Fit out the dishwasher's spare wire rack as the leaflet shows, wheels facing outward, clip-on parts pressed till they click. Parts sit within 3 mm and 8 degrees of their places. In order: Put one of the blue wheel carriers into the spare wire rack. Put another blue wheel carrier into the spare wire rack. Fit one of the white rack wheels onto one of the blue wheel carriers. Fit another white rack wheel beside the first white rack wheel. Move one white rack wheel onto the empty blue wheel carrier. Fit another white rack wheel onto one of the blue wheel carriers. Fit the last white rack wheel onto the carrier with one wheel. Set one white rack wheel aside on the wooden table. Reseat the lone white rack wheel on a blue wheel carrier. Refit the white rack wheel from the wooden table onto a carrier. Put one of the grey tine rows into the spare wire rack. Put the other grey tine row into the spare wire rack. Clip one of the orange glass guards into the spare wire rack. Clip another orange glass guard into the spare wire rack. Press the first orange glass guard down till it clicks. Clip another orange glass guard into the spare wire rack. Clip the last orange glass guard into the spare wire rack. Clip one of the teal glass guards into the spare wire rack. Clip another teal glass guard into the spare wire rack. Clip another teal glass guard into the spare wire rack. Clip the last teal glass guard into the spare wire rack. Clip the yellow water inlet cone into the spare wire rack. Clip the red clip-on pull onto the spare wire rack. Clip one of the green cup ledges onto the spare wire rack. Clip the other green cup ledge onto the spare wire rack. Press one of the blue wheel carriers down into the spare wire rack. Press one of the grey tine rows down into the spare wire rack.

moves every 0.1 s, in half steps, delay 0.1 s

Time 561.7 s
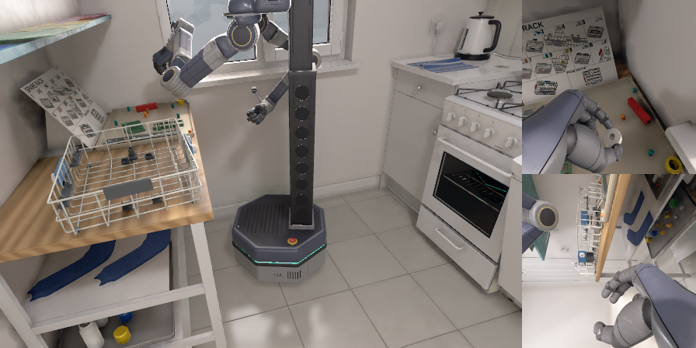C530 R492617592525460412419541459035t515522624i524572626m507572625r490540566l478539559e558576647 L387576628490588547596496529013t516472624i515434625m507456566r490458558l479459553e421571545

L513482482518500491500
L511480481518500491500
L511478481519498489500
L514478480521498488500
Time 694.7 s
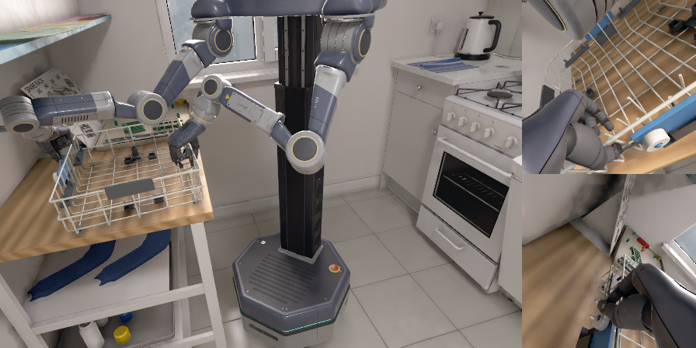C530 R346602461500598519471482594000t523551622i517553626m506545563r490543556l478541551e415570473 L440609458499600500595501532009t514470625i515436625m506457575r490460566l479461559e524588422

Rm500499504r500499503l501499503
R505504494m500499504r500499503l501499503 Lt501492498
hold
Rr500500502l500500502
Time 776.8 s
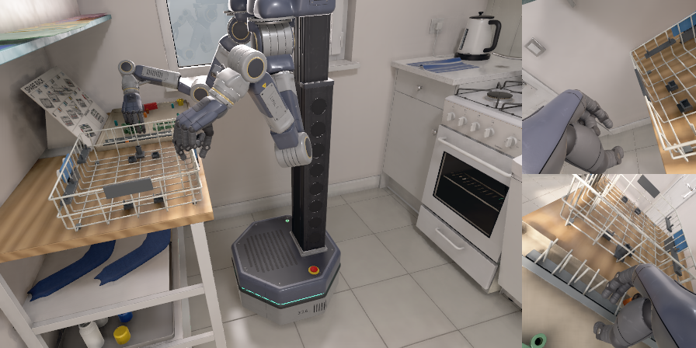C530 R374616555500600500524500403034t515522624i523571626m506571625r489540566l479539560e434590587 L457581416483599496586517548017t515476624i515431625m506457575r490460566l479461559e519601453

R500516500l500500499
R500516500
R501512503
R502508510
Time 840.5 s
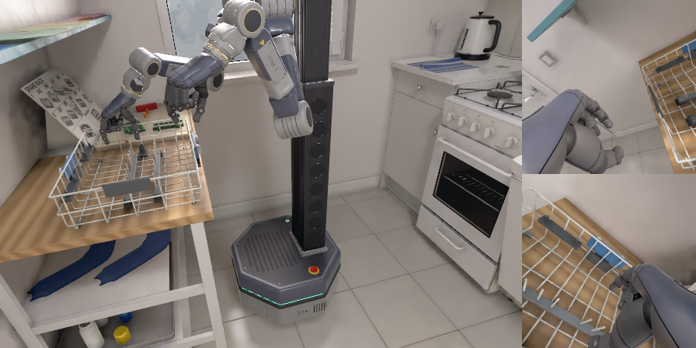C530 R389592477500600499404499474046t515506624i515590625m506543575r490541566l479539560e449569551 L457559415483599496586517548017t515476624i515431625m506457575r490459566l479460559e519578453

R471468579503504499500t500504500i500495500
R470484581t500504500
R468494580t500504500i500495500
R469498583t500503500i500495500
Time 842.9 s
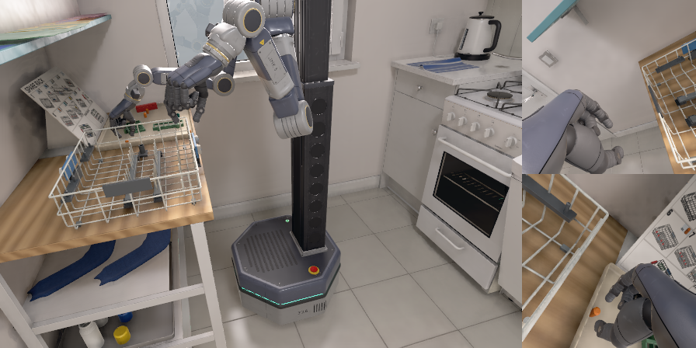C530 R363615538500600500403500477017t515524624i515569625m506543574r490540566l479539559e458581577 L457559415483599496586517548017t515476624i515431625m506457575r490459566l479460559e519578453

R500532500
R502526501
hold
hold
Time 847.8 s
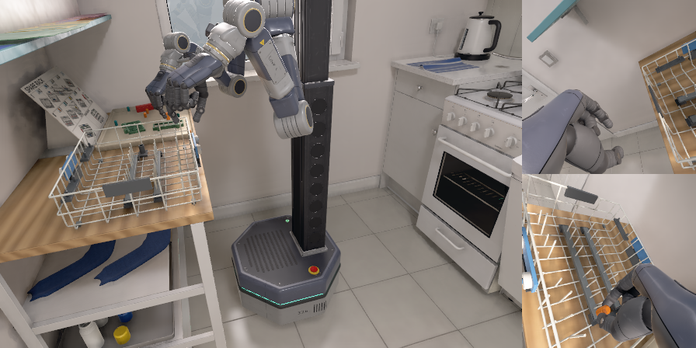C530 R418588509500600501446500416001t515535624i516558626m506545565r490542557l478541553e469584578 L457559415483599496586517548017t515476624i515431625m506457575r490459566l479460559e519578453

R512568499
R502564505
R500548504
R501526503
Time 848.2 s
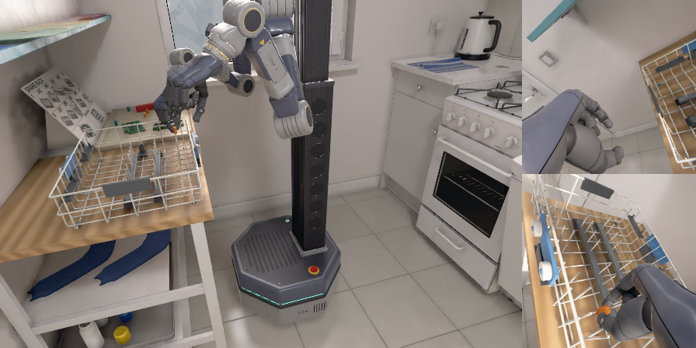C530 R420601508500600500448500414001t515535624i516558626m506545565r490542557l478541553e477585583 L457559415483599496586517548017t515476624i515431625m506457575r490459566l479460559e519578453

hold
hold
hold
R501504498
R503510495
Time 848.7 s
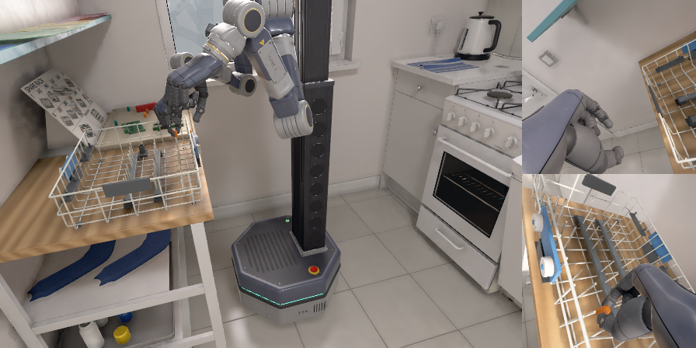C530 R420603508500600500448500414001t515535624i516558626m506545565r490542557l478541553e478585584 L457559415483599496586517548017t515476624i515431625m506457575r490459566l479460559e519578453

R502512496
R502510501
R504506502
hold
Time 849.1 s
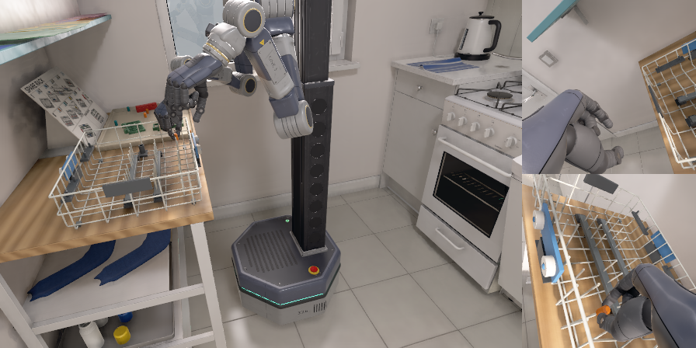C530 R421606507500600500448500414001t515535624i516558626m506545565r490542557l478541553e479585584 L457559415483599496586517548017t515476624i515431625m506457575r490459566l479460559e519578453

hold
R501498503
hold
R499500502
R498504504
R500506504
R503506504
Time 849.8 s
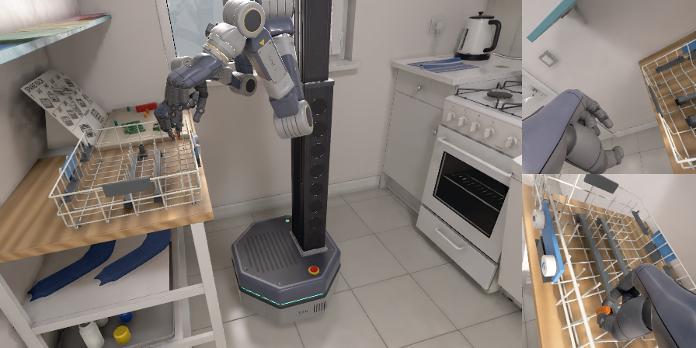C530 R420607507500600500448500414001t515535624i516558626m506545565r490542557l478541553e479585584 L457559415483599496586517548017t515476624i515431625m506457575r490459566l479460559e519578453

R502506501
R502506501
hold
hold
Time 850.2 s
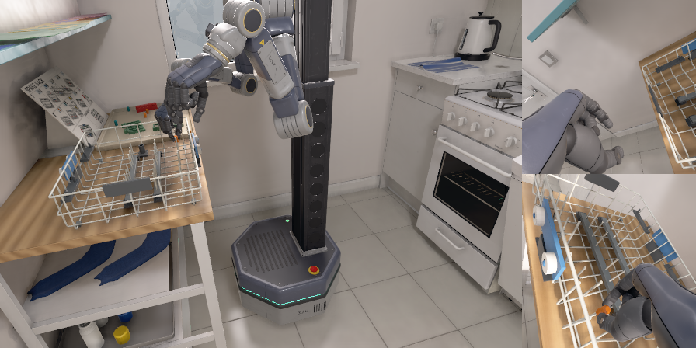C530 R420608507500600500448500414001t515535624i516558626m506545565r490542557l478541553e480585584 L457559415483599496586517548017t515476624i515431625m506457575r490459566l479460559e519578453

hold
R501500503
R501502503
R503504504
hold
R501502503
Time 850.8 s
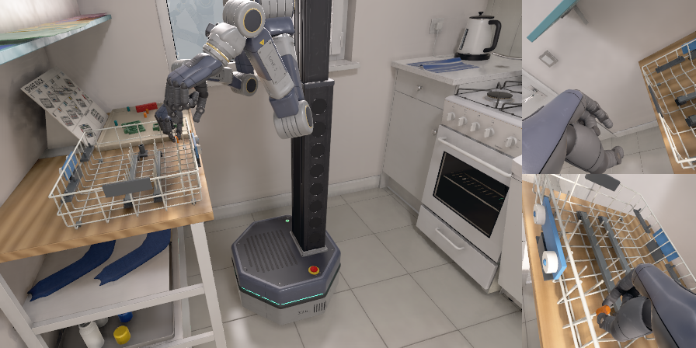C530 R421609507500600500448500414001t515535624i516558626m506545565r490542557l478541553e480585585 L457559415483599496586517548017t515476624i515431625m506457575r490459566l479460559e519578453

hold
hold
hold
R502500501
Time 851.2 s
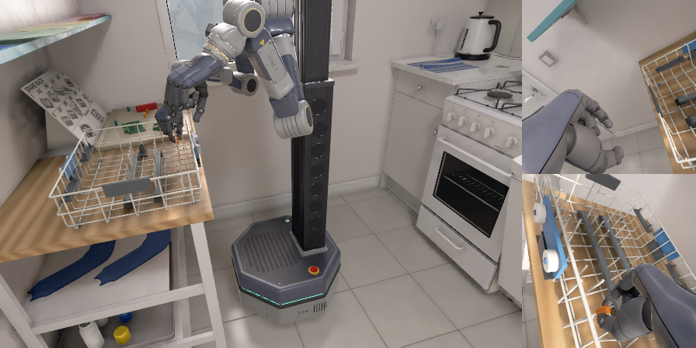C530 R420609507500600500448500414001t515535624i516558626m506545565r490542557l478541553e480585585 L457559415483599496586517548017t515476624i515431625m506457575r490459566l479460559e519578453

R504502502
R504502502t502507498r500501500
R501502503
R501502503
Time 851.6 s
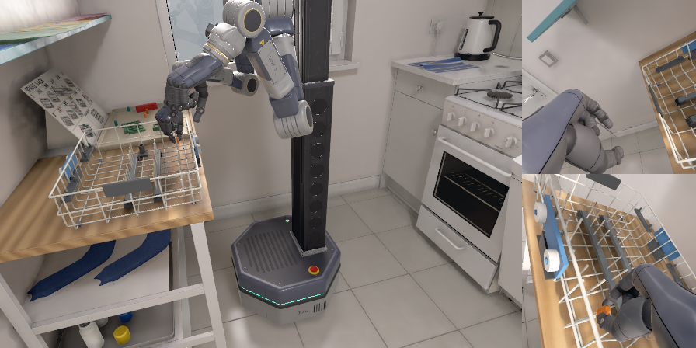C530 R421610507500600500448500414001t516535624i516558626m506545565r490542557l478541553e480585585 L457559415483599496586517548017t515476624i515431625m506457575r490459566l479460559e519578453

hold
hold
R501502503
R501504503
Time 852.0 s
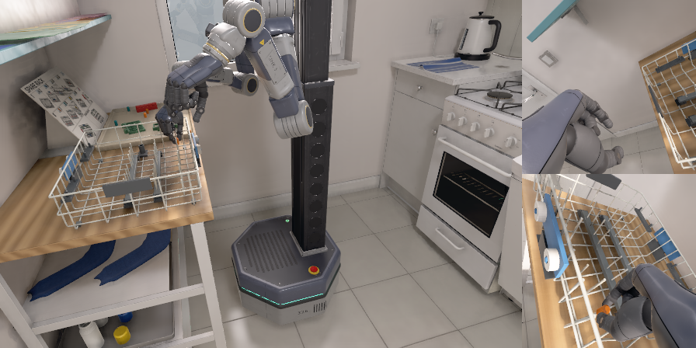C530 R421610507500600500448500414001t516535624i516558626m506545565r490542558l478541553e480585585 L457559415483599496586517548017t515476624i515431625m506457575r490459566l479460559e519578453

R501504503
R501504503
hold
hold
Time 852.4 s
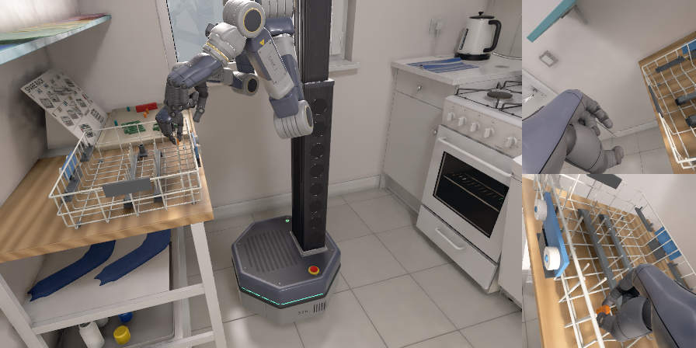C530 R420611507500600500448500414001t517535624i516558626m506545565r490542558l478541553e481585585 L457559415483599496586517548017t515476624i515431625m506457575r490459566l479460559e519578453

R502502501
R502504501
R504506502
R504506502
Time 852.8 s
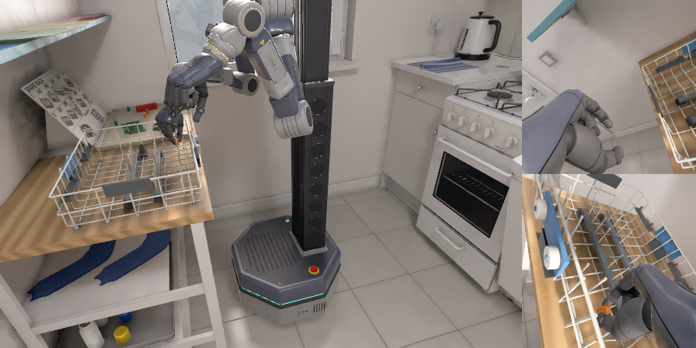C530 R420611507500600500448500414001t516535624i516557626m506545565r490542558l478541553e481585585 L457559415483599496586517548017t515476624i515431625m506457575r490459566l479460559e519578453

hold
Rt500506498i501492497
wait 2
R503506504t501509498i501491498
Rt501515495i502486495
Rt502519493i503481492m500500499l500500499
Rt502519493r500501499
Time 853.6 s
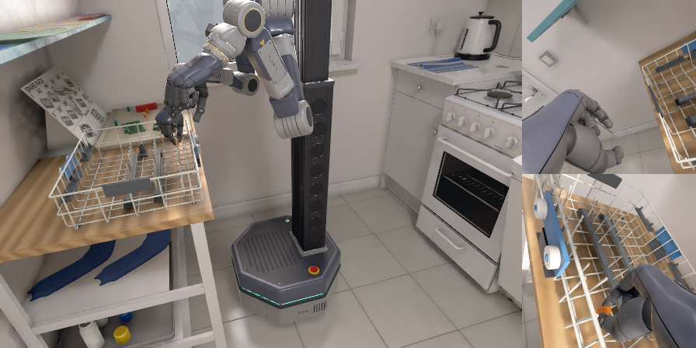C530 R420611507500600500448499414000t516535624i516557625m506545565r490542558l478541553e481585585 L457559415483598496586517548017t515476624i515431625m506457575r490459566l479460559e519578453

Rt502519493i504481492m500500499
Rm500500499
Rr500500499
hold
R497506501
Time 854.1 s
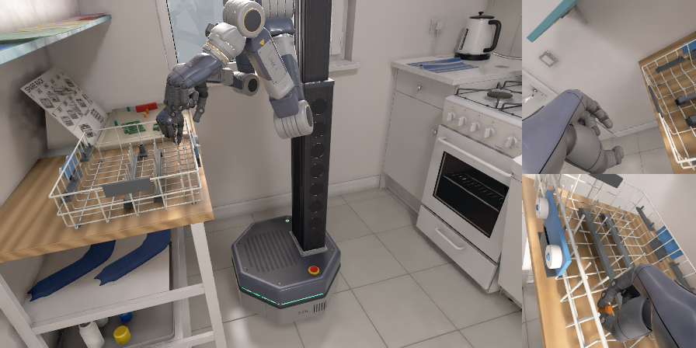C530 R421612508500600500448500414000t514537623i525552624m506545563r490543557l478541552e481585585 L457559416483598496586517548017t515476624i515431625m506457575r490459566l479460559e519578453

R494506499i496492496l500501499
R492506498t504515495
hold
Rt504516494i500495497l501500500
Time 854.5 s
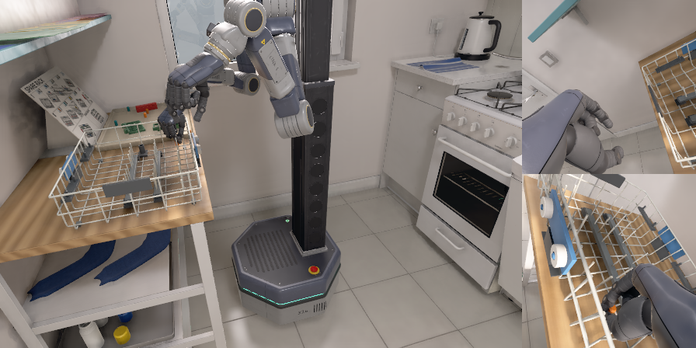C530 R422613507501600500449500414000t513539623i520543620m506545563r490543556l478542551e481585586 L457559416483598496586517548017t515476624i515431625m506457575r490459566l479460559e519578453

hold
hold
R488504501
R491506500
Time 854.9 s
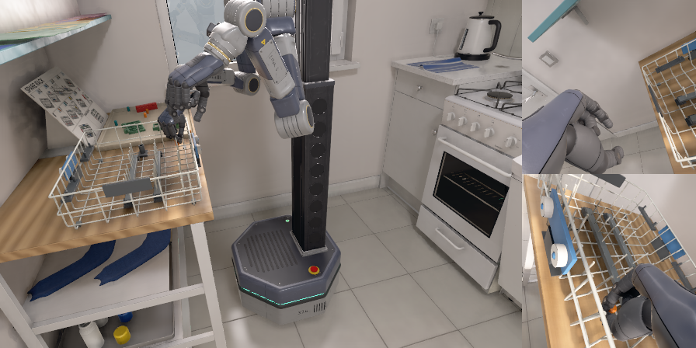C530 R422613508500600500449500414000t513539623i520542620m506545563r490543556l478542551e482585586 L457559416483598496586517548017t515476624i515431625m506457575r490459566l479460559e519578453

R490508502
hold
hold
R488506501
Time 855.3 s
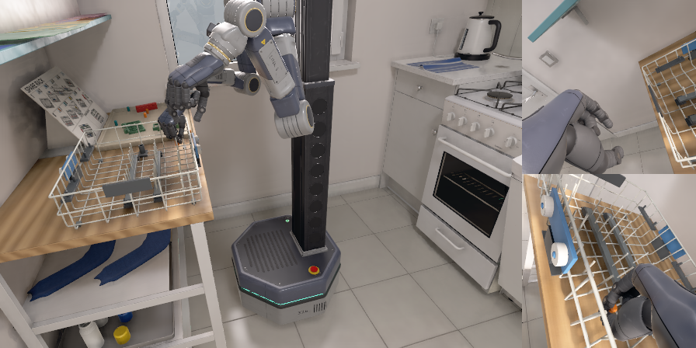C530 R422613508500600500449500414000t513540623i520542620m506545563r490543556l478542551e482585586 L457559416483598496586517548017t515476624i515431625m506457575r490459566l479460559e519578453

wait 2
R488508501
R488510501
R489510499i499496498
R489510499
hold
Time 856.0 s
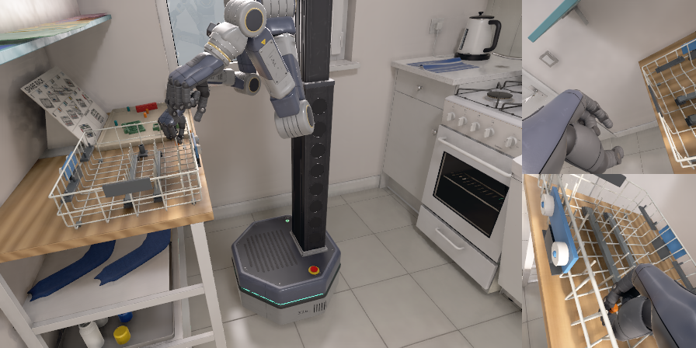C530 R422614508500600500449500414000t512540623i520542620m506545563r490543556l478542551e482585586 L457559416483598496586517548017t515476624i515431625m506457575r490459566l479460559e519578453

hold
hold
R484510506
R484512506
R484514506
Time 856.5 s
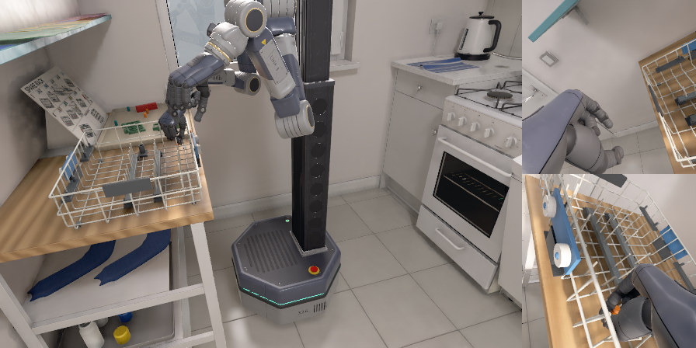C530 R423614507500600500449500414000t511539623i519542620m506545563r490543556l478542551e482585586 L457559416483598496586517548017t515476624i515431625m506457575r490459566l479460559e519578453

hold
R485510504i501496498
hold
R485508504
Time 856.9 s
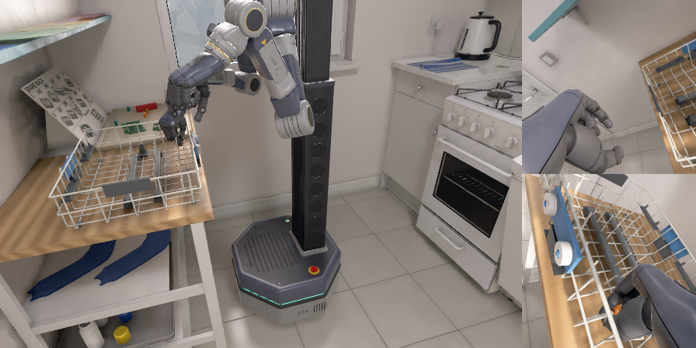C530 R423615507500600500449500414000t511539623i519541620m506545563r490543556l478542551e482585586 L457559415483598496586517548017t515476624i515431625m506457575r490459566l479460559e519578453

hold
R488504501t505515495i500498499
R493502501t504512496i499500500
R498500499t504510497i499502501
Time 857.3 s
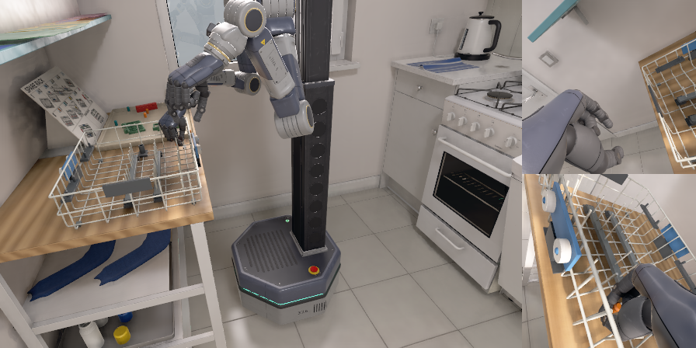C530 R422616508500600500449500414000t512539623i520541620m506545563r490543556l478542551e482585586 L457559416483598496586517548017t515476624i515431625m506457575r490459566l479460559e519578453

R500496500t504506499i499505502m500500502r500499502l500499501
R498494499t504499501i498512504m500499507r500498506l501498505
R498492499t503486501i497524504m500500508l501497506
R497490501t503486501i497525504m500500506r500499507l501498506
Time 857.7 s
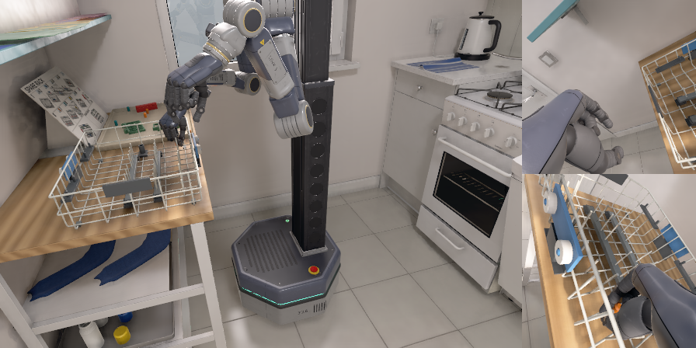C530 R423615507500600500448500414000t512539623i519545622m506544566r490542558l478541552e483585587 L457559416483599496586517548017t515476624i515431625m506457575r490459566l479460559e519578453

R492486503i496523502m500500505r500499505
R492484503i498510500m500500502r500499503
R494482504i499500500m500500502l500500501
R496478505l500500501
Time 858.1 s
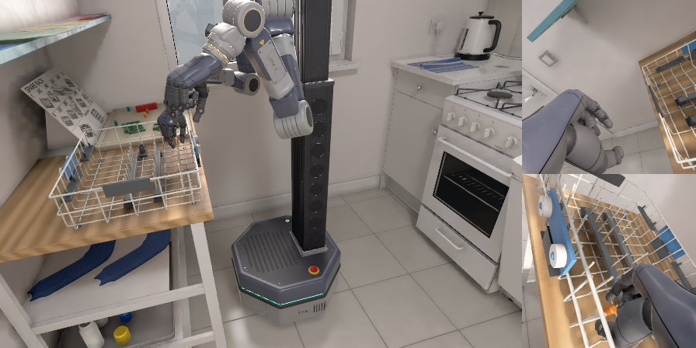C530 R421613507500600500448500414017t515526624i515572625m507544573r490540566l479539558e482585586 L457559415483599496586517548017t515476624i515431625m506457575r490459566l479460559e519578453

R498472504i500497500m500499501
R499470502i500498500
R502480501
hold
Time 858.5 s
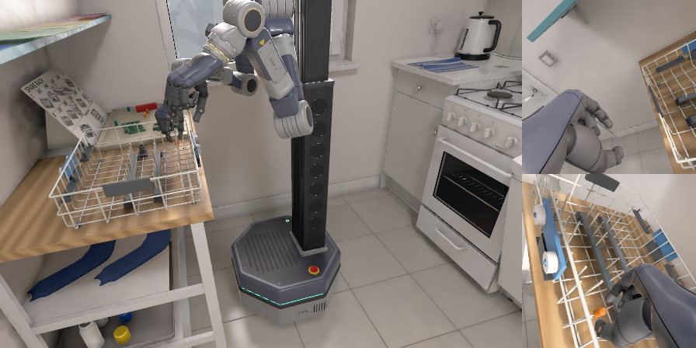C530 R420607508500600500448500414016t515525624i515569625m507543574r490540566l479539559e480585585 L457559415483599496586517548017t515476624i515431625m506457575r490459566l479460559e519578453

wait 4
R501500503
hold
hold
Rt500504500i500495500
R503496504
Rt500504500i500494500
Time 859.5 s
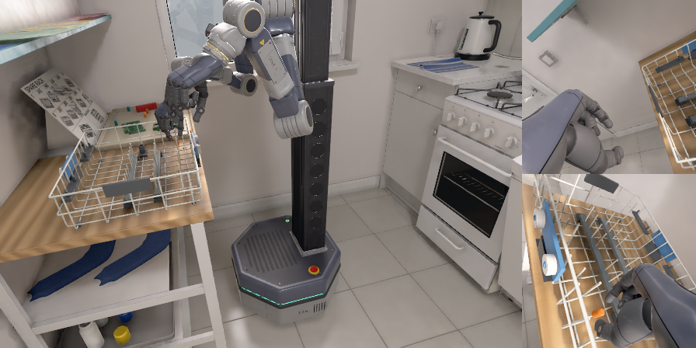C530 R421607507500600500448500414014t515526624i515568626m507543574r490540566l479539559e479585584 L457559415483599496586517548017t515476624i515431625m506457575r490459566l479460559e519578453

Rt500504500i501494500
Rt500504500i501494500
Rt500504500i501494500
Rt500504500i501494500
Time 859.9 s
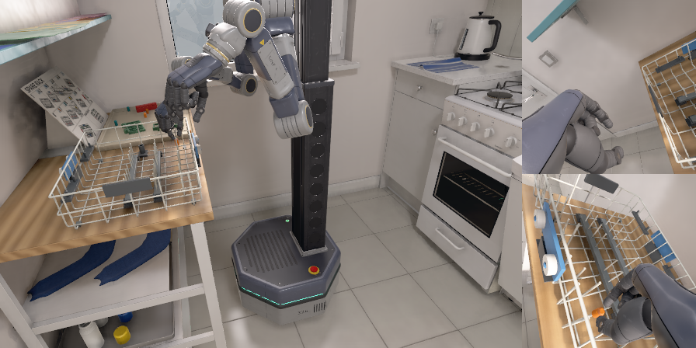C530 R421606508500600500448500414005t515531624i516560626m507543574r490540566l479539559e479585584 L457559415483599496586517548017t515476624i515431625m506457575r490459566l479460559e519578453

Rt500504500i501494500
Rt500504500i501494500
Rt500504500
Rt500504500
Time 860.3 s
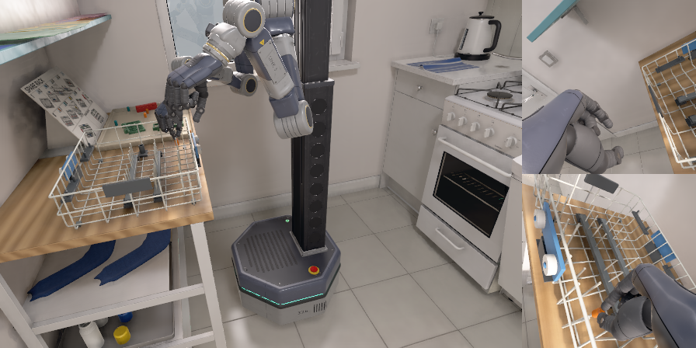C530 R421606508500600500448500414000t515536624i517553626m507543574r490540566l479539559e479585584 L457559415483599496586517548017t515476624i515431625m506457575r490459566l479460559e519578453

Rt500504500i500499500
Rt500505500
R502502501t500504498i500494498
Rt501515494i502483493m500500498r500501498l500501499
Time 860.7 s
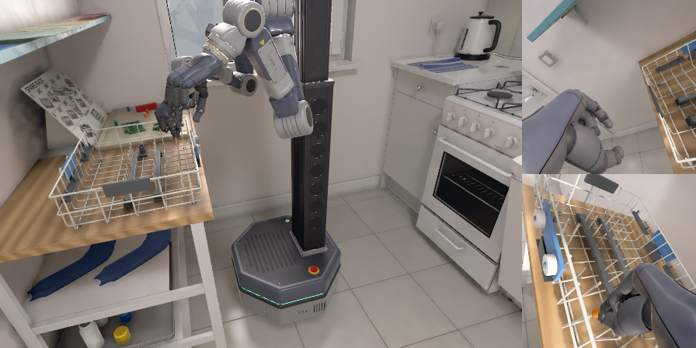C530 R421606508500600500448500414000t515540625i517552626m507543574r490540566l479539559e479585584 L457559415483599496586517548017t515476624i515431625m506457575r490459566l479460559e519578453

Rt503527487i505473486m500500497r500500497l500500497
Rt502522492i501481491m500500497r500500497l501500497
Rt504518493i498487494m500500497r500500497l500500498
R501498503t507505499i500497499m500500497l500501498
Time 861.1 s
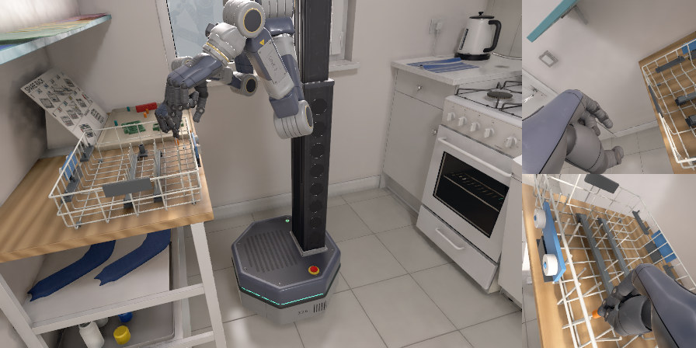C530 R421607507500600500448500414000t509549621i519541622m507543572r490540563l479539557e479585584 L457559415483599496586517548017t515476624i515431625m506457575r490459566l479460559e519578453

Rt507500501i499501500r500501498
Rt508501501i500501500m500500499r500501500l500501500
Rt507499501i499503501m500500501r500500501l500500501
Rt507496502i498507502m500500503r500500503l500499502
Ri498508503m500500503r500499503l500499503
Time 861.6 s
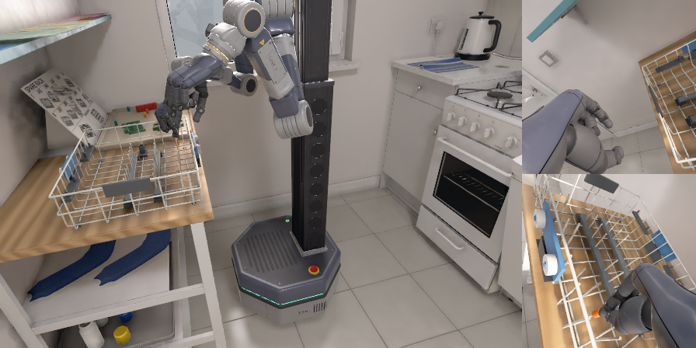C530 R421606508500600500448500414000t508546622i518542623m507543569r490541561l479540556e479585584 L457559415483599496586517548017t515476624i515431625m506457575r490459566l479460559e519578453

Rt508500502i499504502m500500503
Rt508500501
Rt508497502i499506502r500500501
Rt511530484i505474484m500500498r500501499l501500499
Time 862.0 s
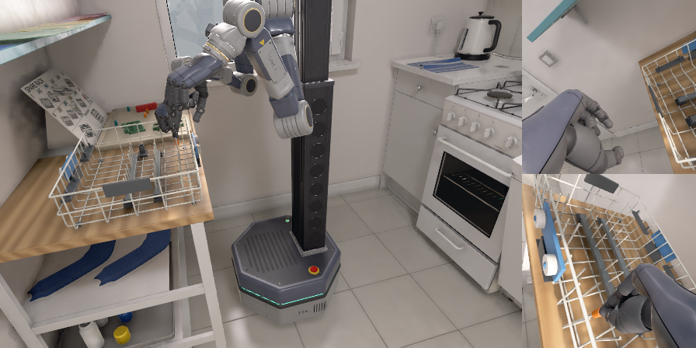C530 R421606508500600500448500414000t508546623i518545623m507543573r490540564l478539558e479585584 L457559415483599496586517548017t515476624i515431625m506457575r490459566l479460559e519578453

Ri506473483m500500497r500500497l501501497
R503502504t507495503i498508503m500500497r500500497
R503506504t506490505i497514506m500500498r500500498l500500499
R501506503m500499500r500500501l500499501
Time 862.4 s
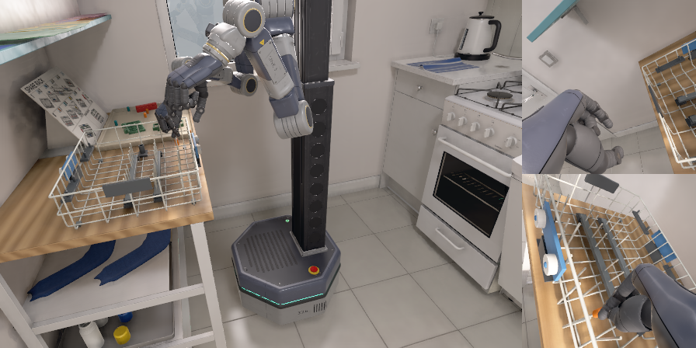C530 R421607508500600500448500414000t508550621i519540622m506544571r490540562l479540556e479585584 L457559415483599496586517548017t515476624i515431625m506457575r490459566l479460559e519578453

R501506503m500500502r500500503l500499503
Rr500500503
Rm500500502r500500502l500500502
hold
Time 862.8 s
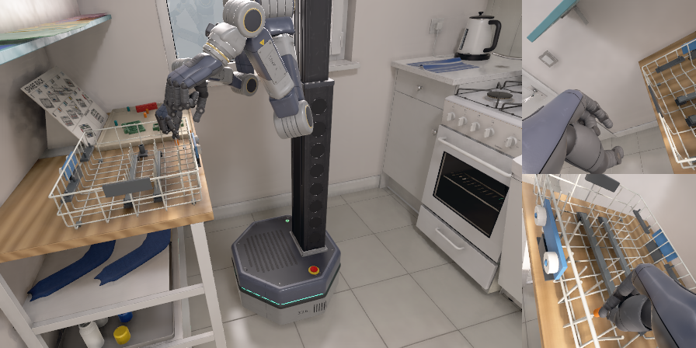C530 R421608508500600500448500414000t507548622i518542622m506544573r490540565l479539559e480585585 L457559415483599496586517548017t515476624i515431625m506457575r490459566l479460559e519578453

Rm500500502r500500501
R502500501
R501494503
R501478503
R502438505t508490503i498513504
R503408512t508491502
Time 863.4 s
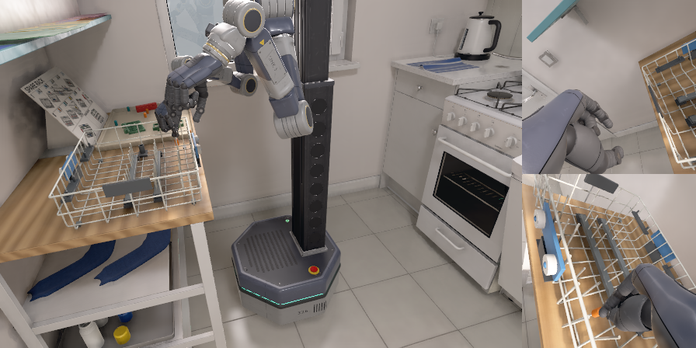C530 R421604508500600500448500414000t507548622i518542622m506544574r490540566l479539559e479585584 L457559415483599496586517548017t515476624i515431625m506457575r490459566l479460559e519578453

R500420531500496500500t507482502i497521503
R499450553500492500500t507480502i497523502
R501476572500488500500i497522503
R501492585500484500500
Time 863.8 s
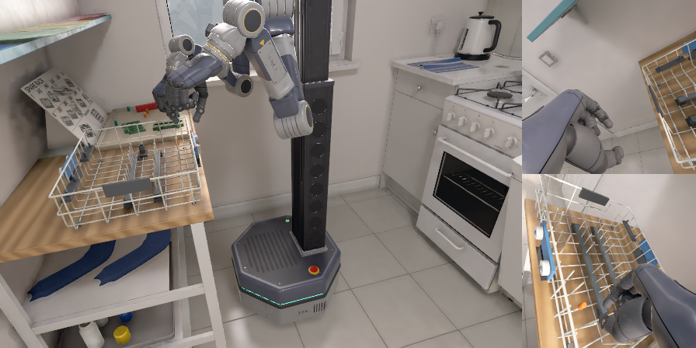C530 R421590516499600500452499412007t514531624i516562625m506544574r490540566l479539559e475585582 L457559415483599496586517548017t515476624i515431625m506457575r490459566l479460559e519578453

R502496588501484498500
R503496586501484498500
R499502584502484501500
R498512583502486501500i500499500
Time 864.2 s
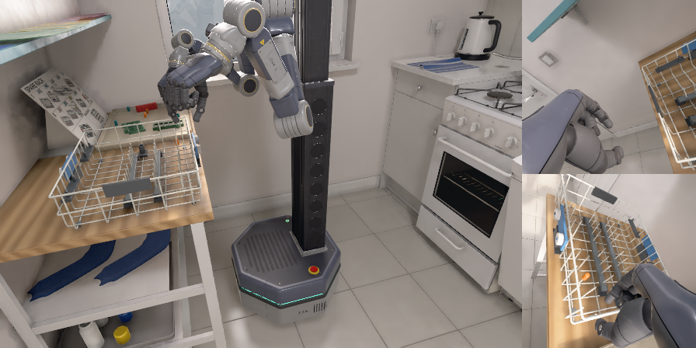C530 R421589534500600500463499407014t515526624i515567626m507544574r490540566l479539559e481585585 L457559416483599496586517548017t515476624i515431625m506457575r490459566l479460559e519578453

R499524581501486498500t500501500
R501536576501486498500
R501548563500488500500
R500556547500492500500
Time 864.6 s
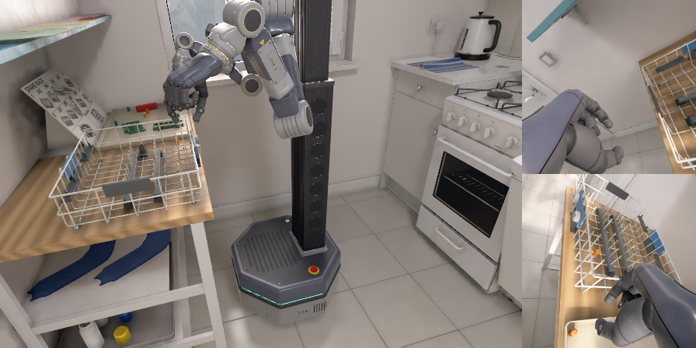C530 R421595551500600500473500404013t515527624i515566626m507544574r490540566l479539559e487585585 L457559416483599496586517548017t515476624i515431625m506457575r490459566l479460559e519578453

R503570526
R505576509
R504564502
R502544501
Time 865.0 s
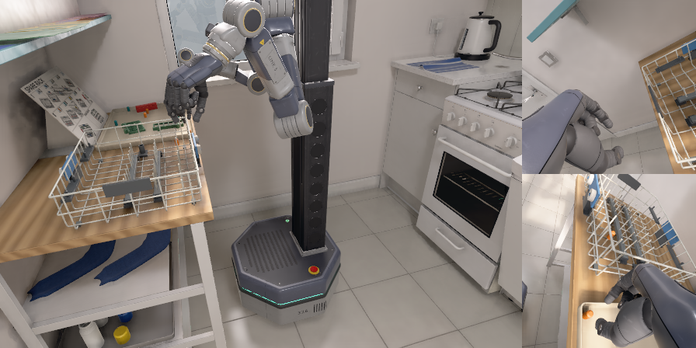C530 R421610556500600500475500403012t515527624i515566626m507544574r490540566l479539559e495584585 L457559416483599496586517548017t515476624i515431625m506457575r490459566l479460559e519578453

R501522503
hold
R502500501
hold
R502500501i500499500
R503506499t501505499i501494499m500500499r500500499
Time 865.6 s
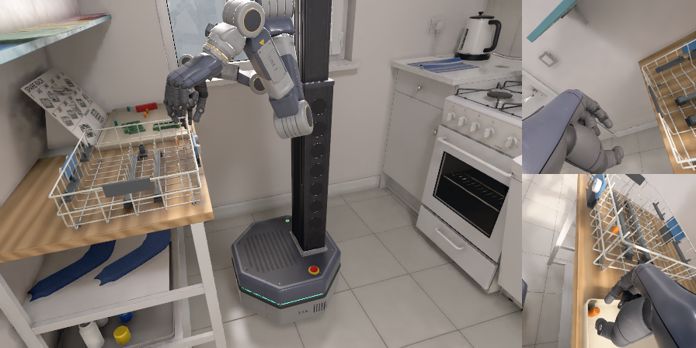C530 R421615555500600500475500403012t515527624i515566626m507544574r490540566l479539559e497584585 L457559415483599496586517548017t515476624i515431625m506457575r490459566l479460559e519578453

R504512497t501500500i500499500m500499500r500500501
R504516497t500504499i500496499m500500499r500500499
R504518500t499500500i499502500m500500501r500500501
R502518501
